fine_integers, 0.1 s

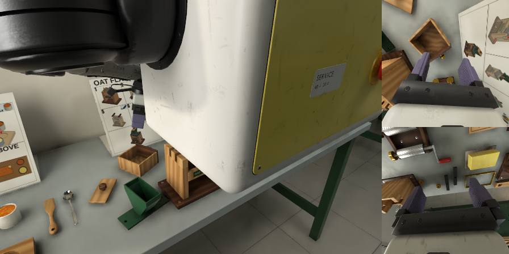R 389 -342 1069, 0 0 -100, 0 -100 0, 94. L 529 -1 999, 0 25 -97, 92 -38 -10, 63. Base. Camera -189 258 1349, 74 -50 -45, -56 -83 -1
38858,-34200,106872,31412,1,-5,9400,52903,-51,99859,-24410,-16052,-2028,6346,0,0,0

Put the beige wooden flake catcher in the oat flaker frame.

38859,-34204,106901,31415,1,-1,9400,52523,-577,99050,-23029,-17607,-2215,6045,0,0,0
